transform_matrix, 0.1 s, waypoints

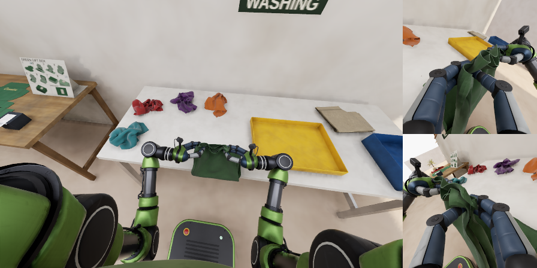R 471 -61 210, 48 85 -23, 81 -52 -26, 0, tips 0 -9 145, 12 6 147, -12 6 148. L 468 57 212, 54 -81 -22, -77 -58 26, 0, tips 0 7 145, 12 -6 147, -12 -10 147. Base. Head 8 52. Camera 107 10 790, 61 9 -79, 14 -99 0
right matrix: 0.344 0.810 0.475 0.471 0.059 -0.524 0.850 -0.061 0.937 -0.265 -0.228 0.210; gripper: 0.000; thumb: 0.000 -0.009 0.145; index: 0.012 0.006 0.147; middle: -0.012 0.006 0.148
left matrix: 0.343 -0.769 0.539 0.468 -0.032 -0.583 -0.812 0.057 0.939 0.262 -0.225 0.212; gripper: 0.000; thumb: 0.000 0.007 0.145; index: 0.012 -0.006 0.147; middle: -0.012 -0.010 0.147
base: 0.000 0.000 0.000
head: 0.140 0.907

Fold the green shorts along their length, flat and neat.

right matrix: 0.608 0.703 0.370 0.519 0.024 -0.482 0.876 -0.060 0.794 -0.523 -0.310 0.185; thumb: 0.000 0.023 0.124; index: 0.012 -0.021 0.132; middle: -0.012 -0.023 0.131
left matrix: 0.604 -0.669 0.433 0.516 0.016 -0.533 -0.846 0.060 0.797 0.518 -0.311 0.187; thumb: 0.000 -0.024 0.124; index: 0.012 0.020 0.132; middle: -0.012 0.018 0.132
base: 0.000 0.000 -0.001
head: 0.145 0.906
